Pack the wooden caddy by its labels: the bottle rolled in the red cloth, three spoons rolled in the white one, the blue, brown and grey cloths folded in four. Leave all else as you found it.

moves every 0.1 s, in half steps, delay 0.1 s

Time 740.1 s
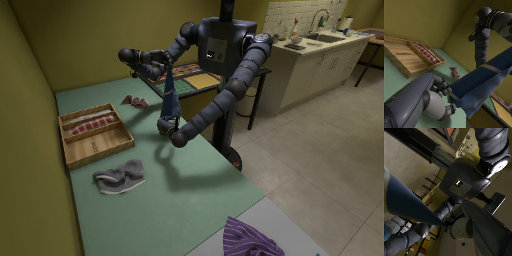C538 R475578477576511436564500576000t513544624i520551626m504548625r488547622l472549610e443615547 L474639456521530593598500478027t515475624i521432625m504433625r487432621l472429609e547585432

L508498515499514502500
L510498516500512500500
L512498515500512500500
L511500513500510500500
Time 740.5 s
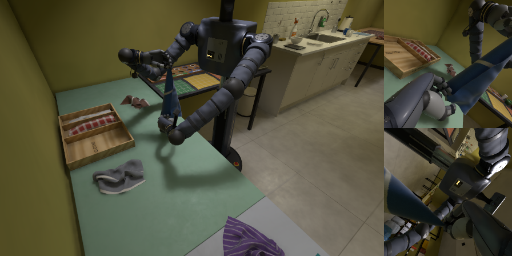C538 R475578477576511436564500576000t513544624i520551626m504548625r488547622l472549610e443615547 L476639459530531590595500469027t515475624i521432625m504433625r487432621l472429609e545585433

L511500510500506500500
L509500509500504500500
L504500505500504500500
L504500502
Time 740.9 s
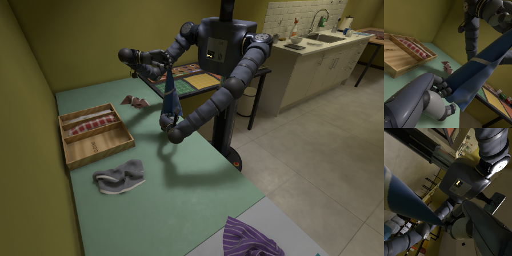C538 R475578477576511436564500576000t513544624i520551626m504548625r488547622l472549610e443615547 L478639461534531589593500464027t515475624i521432625m504433625r487432621l472429609e545584433

L502500501
hold
hold
hold
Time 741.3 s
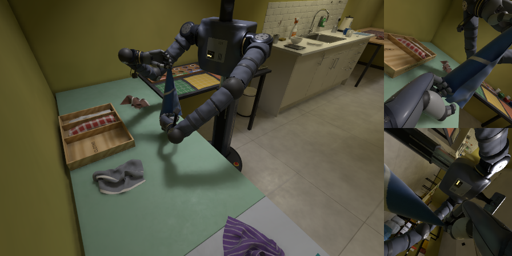C538 R475578477576511436564500576000t513544624i520551626m504548625r488547622l472549610e443615547 L478639462535531588593500463027t515475624i521432625m504433625r487432621l472429609e545584433

hold
hold
hold
hold
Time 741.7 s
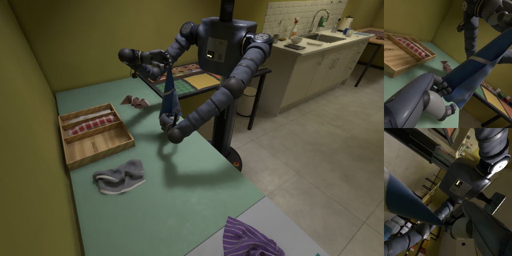C538 R475578477576511436564500576000t513544624i520551626m504548625r488547622l472549610e443615547 L478639462535531588593500464027t515475624i521432625m504433625r487432621l472429609e545584433

hold
hold
hold
hold
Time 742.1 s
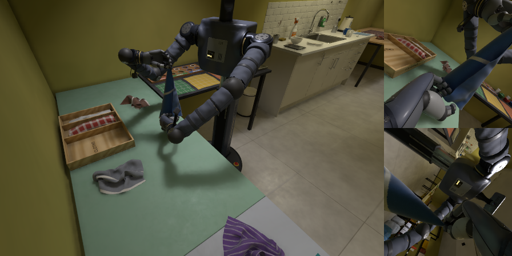C538 R475578477576511436564500576000t513544624i520551626m504548625r488547622l472549610e443615547 L478639462535531588593500464027t515475624i521432625m504433625r487432621l472429609e545584433

hold
hold
hold
hold
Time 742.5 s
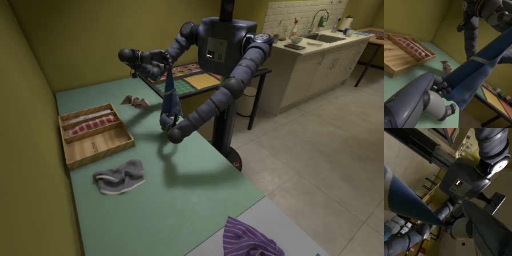C538 R475578477576511436564500576000t513544624i520551626m504548625r488547622l472549610e443615547 L478639462535531588593500464027t515475624i521432625m504433625r487432621l472429609e545584433

hold
Lt500495500i500505500m500504500r500504500l500505500
hold
Lt500495500i500505500m500505500r500504500l500505500
Lt500496500i500505500m500505500r500504500l500505500
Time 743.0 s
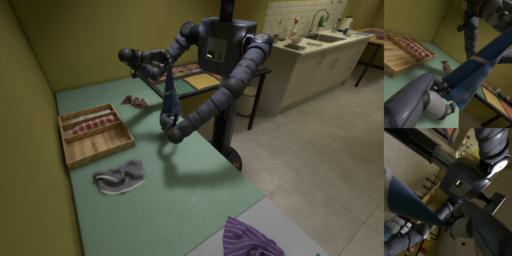C538 R475578477576511436564500576000t513544624i520551626m504548625r488547622l472549610e443615547 L478639462535531588593500464018t515470624i521437625m504437625r487436621l472434609e545584433

Lt500496500i500505500m500505500r500504500l500505500
Lt500496500i500505500m500505500r500504500l500505500
Lt500496500i500505500m500505500r500504500l500505500
Lt500496500i500505500m500505500r500504500l500505500
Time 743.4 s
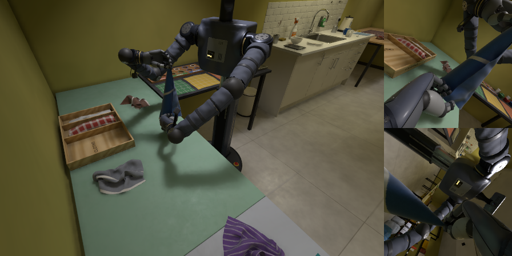C538 R475578477576511436564500576000t513544624i520551626m504548625r488547622l472549610e443615547 L478639462535531588593500464009t515466624i521442626m504442625r487440621l472440609e545584433

Lt500496500i500506500m500505500r500505500l501505500
Lt500496500i500506500m500505500r500505500l501505500
Lt500496500i500506499m500505500r500505500l500505500
Lt500495500i500506498m500505500r500505500l500505500
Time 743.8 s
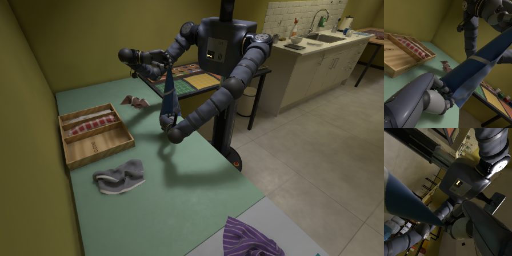C538 R475578477576511436564500576000t513544624i520551626m504548625r488547622l472549610e443615547 L478639462535531588593500464000t515462625i521448626m504448625r487446621l473446609e545584433

Lt500493500m500504500r500505500l500504500
Li499503499m500501499r500505500
Lt501486495i498508497m500504498
Lt502477490i498514494m501507496
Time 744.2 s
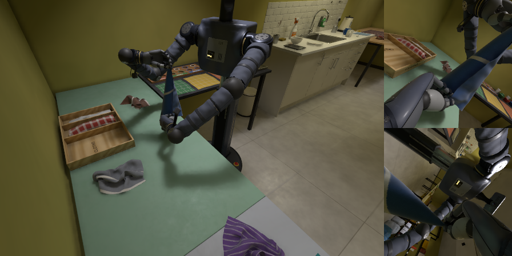C538 R475578477576511436564500576000t513544624i520551626m504548625r488547622l472549610e443615547 L478639462535531588593500464000t515461626i522448626m504450626r487452622l472451609e545584433

Lt504470486i498518492m501509495
hold
Lt503471487m501508496
hold
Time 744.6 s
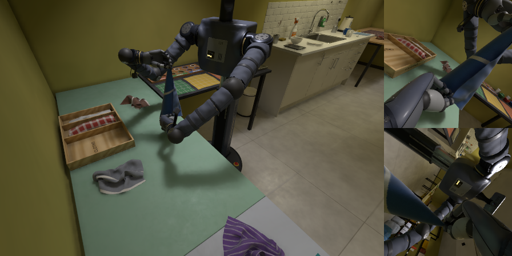C538 R475578477576511436564500576000t513544624i520551626m504548625r488547622l472549610e443615547 L478639462535531588593500464000t515460625i521449626m503452625r487453621l472451609e545584433

hold
hold
hold
hold
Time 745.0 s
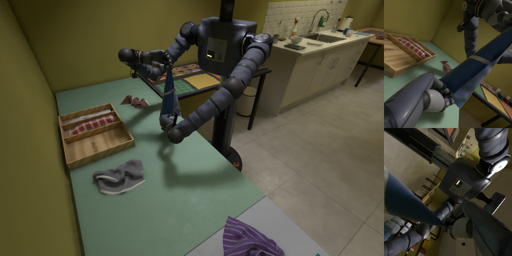C538 R475578477576511436564500576000t513544624i520551626m504548625r488547622l472549610e443615547 L478639462535531588593500464000t515460625i521449626m504452625r487453621l472451609e545584433

hold
hold
hold
hold
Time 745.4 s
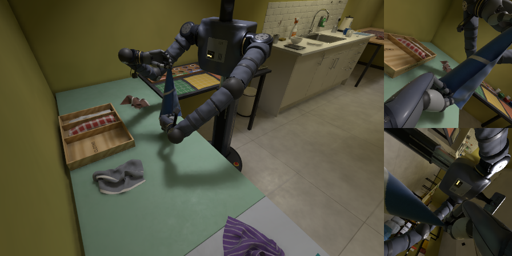C538 R475578477576511436564500576000t513544624i520551626m504548625r488547622l472549610e443615547 L478639462535531588593500464000t515460625i521449626m504452625r487453621l472451609e545584433

hold
hold
hold
R498500504502506501500 L501498498497498501500
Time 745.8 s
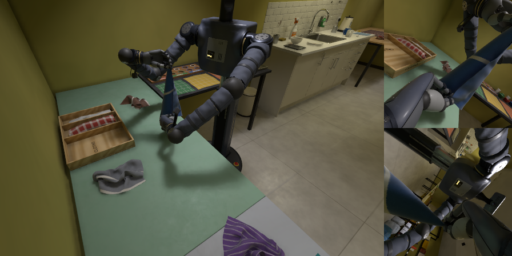C538 R475578477576511436564500576000t513544624i520551626m504548625r488547622l472549610e443615547 L478639462535531588593500463000t515460625i521449626m504452625r487453621l472451609e545584433

R494502508502512501500e493502526 L500496496495496502500
R490504511504518502500e491504538 L498494495490496502500e519488485
R488504514504522505500 L498492495488494501500
R487504516504526505500 L500490491487494502500
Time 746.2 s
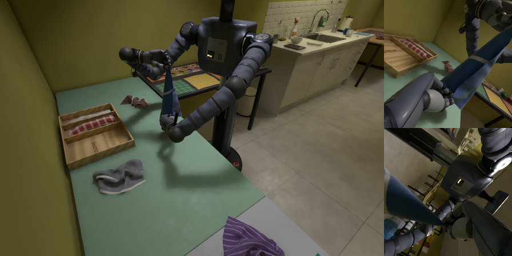C538 R472579479567514427574499567000t513544624i520551626m504548625r488547622l472549610e441616555 L478638460531537588594499467000t515460625i521449626m504452625r487453621l472451609e548581430

R486504513505526503500 L500492491487494502500e523482483
R486504513505526503500 L497492492487494502500
R486504513504526505500 L497492492487492502500
R488504514505524503500 L499492493487492502500
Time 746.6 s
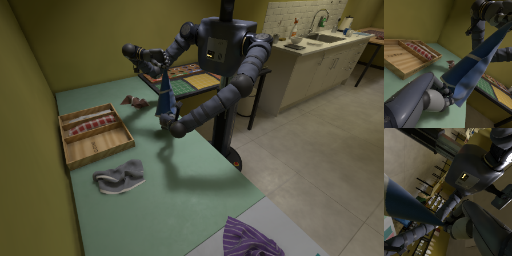C538 R469580481552518417585499553000t513544624i520551626m504548625r488547622l472549610e441617565 L477637458527545585596498471000t515460625i521449626m504452625r487453621l472451609e553577426

R488504514505524503500 L500492491487494502500
R489504512504524505500 L499492493490494502500
R490504511504520502500 L499494493491494500500
R494502508502514501500 L498496495493496501500
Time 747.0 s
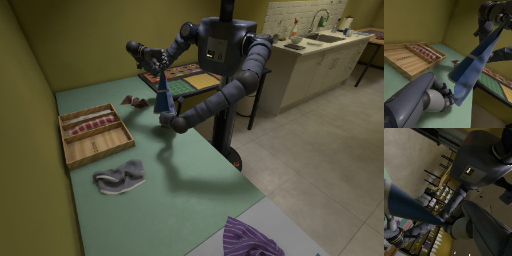C538 R466581484534523409594500535000t513545624i520551626m504548625r488547622l472549610e442617574 L477635457522553582597496477000t515460625i521449626m504452625r487453621l472451609e556572424

R495500504502510501500 L499498497495498502500
R496500503502506501500
hold
R500500500
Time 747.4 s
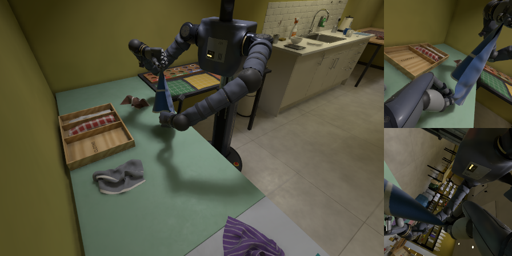C538 R464581485529524408595500530000t513545624i520551626m504548625r488547622l472549610e442617576 L477635456521555581597496478000t515460625i521449626m504452625r487453621l472451609e557571423

hold
hold
hold
hold
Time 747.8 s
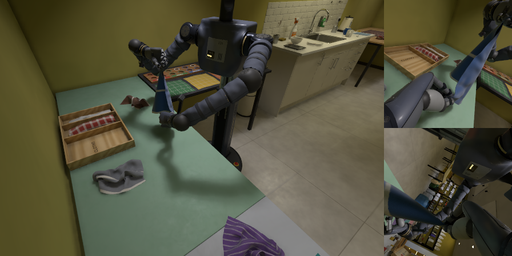C538 R465581485530524408595500530000t513545624i520551626m504548625r488547622l472549610e442617576 L477635456521555581597496478000t515460625i521449626m504452625r487453621l472451609e557571423

hold
hold
hold
hold
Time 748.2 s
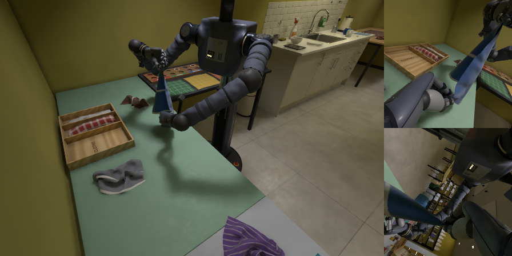C538 R465581485530524408595500530000t513545624i520551626m504548625r488547622l472549610e442617576 L477635456521555581597496478000t515460625i521449626m504452625r487453621l472451609e557571423

hold
hold
hold
hold
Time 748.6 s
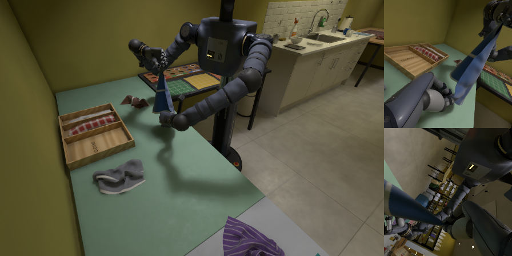C538 R465581484530524408595500530000t513545624i520551626m504548625r488547622l472549610e442617576 L477635456521555581597496478000t515460625i521449626m504452625r487453621l472451609e557571423

hold
hold
hold
hold
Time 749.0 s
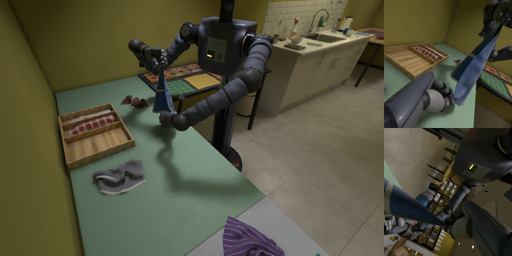C538 R465581484530524408595500530000t513545624i520551626m504548625r488547622l472549610e442617576 L477635456521555581597496478000t515460625i521449626m504452625r487453621l472451609e557571423

hold
hold
hold
hold
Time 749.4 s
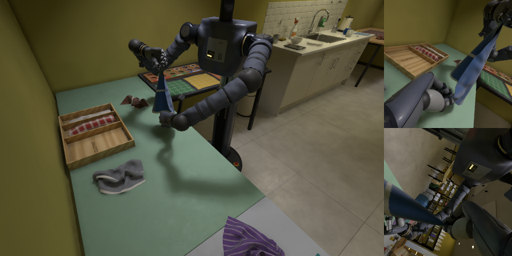C538 R465581484530524408595500530000t513545624i520551626m504548625r488547622l472549610e442617576 L477635456521555581597496478000t515460625i521449626m504452625r487453621l472451609e557571423

hold
hold
hold
hold
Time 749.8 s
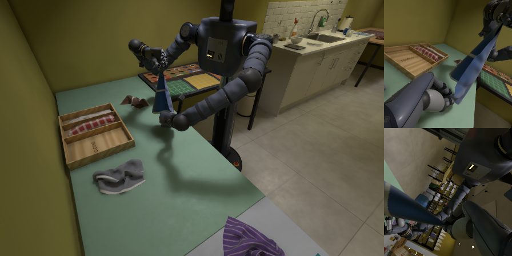C538 R465581484530524408595500530000t513545624i520551626m504548625r488547622l472549610e442617576 L477635456521555581597496478000t515460625i521449626m504452625r487453621l472451609e557571423

hold
hold
hold
hold
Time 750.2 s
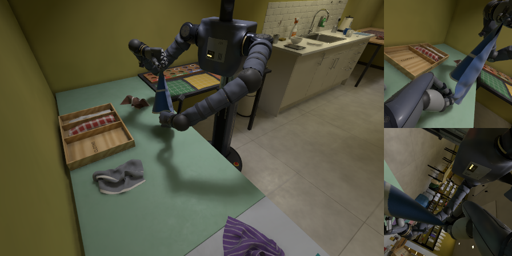C538 R465581484530524408595500530000t513545624i520551626m504548625r488547622l472549610e442617576 L477635456521555581597496478000t515460625i521449626m504452625r487453621l472451609e557571423

hold
hold
hold
hold
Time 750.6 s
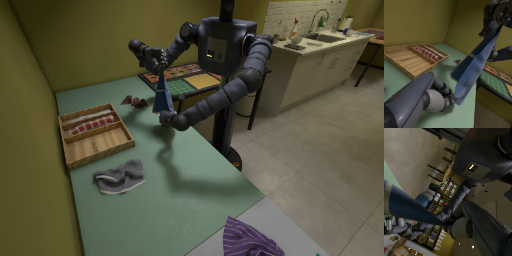C538 R465581484530524408595500530000t513545624i520551626m504548625r488547622l472549610e442617576 L477635456521555581597496478000t515460625i521449626m504452625r487453621l472451609e557571423

hold
hold
hold
R499502502503506499500 L499498497497498501500
R495502504507512499500 L500496496495496502500
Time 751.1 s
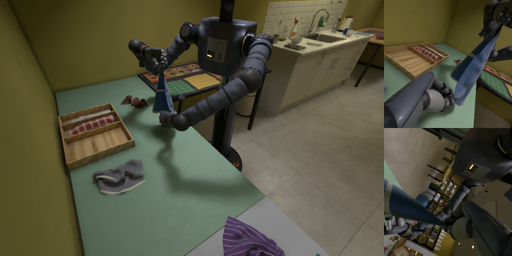C538 R464581484528525407596499529000t513545624i520551626m504548625r488547622l472549610e442618577 L476635456520556581598497478000t515460625i521449626m504452625r487453621l472451609e557570423

R493502510511520497500 L500494496491496500500
R490504511512526495500 L499492493488494501500
R489504512513528496500 L499490493487494502500
R489504512513528496500 L499492493487494502500
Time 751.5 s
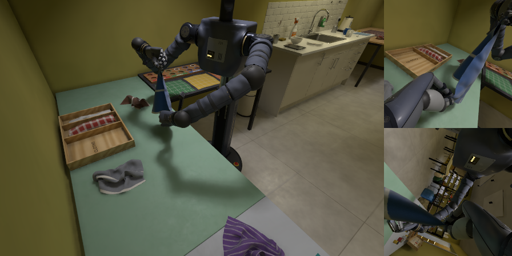C538 R461582487512533406599495511000t514545624i520551626m504548625r488547622l472549610e442616584 L476634454516562577598496482000t515460625i521449626m504452625r487453621l472451609e560566421

R488504510513528496500 L497492492487494502500
R489504508513528496500 L499492493490494502500
R489504508515528497500 L498490495490494502500
R489506508515528497500 L498490495487492502500
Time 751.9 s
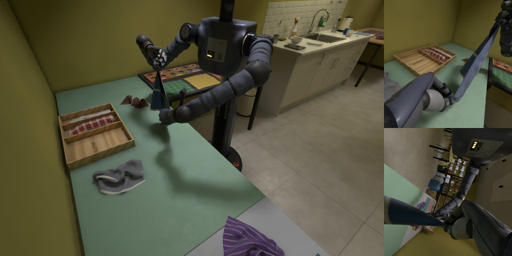C538 R458584489493543410599492489000t514545624i520552626m504548625r488547622l472549610e442613591 L476632453512569572599496487000t515460625i521449626m504452625r487453621l472451609e562561420

R486506509513528496500 L497490494487492502500
R488506510513528496500 L498490495487494502500
R489506508513526493500 L497490494487494502500
R487506507512526490500 L497490494488494501500
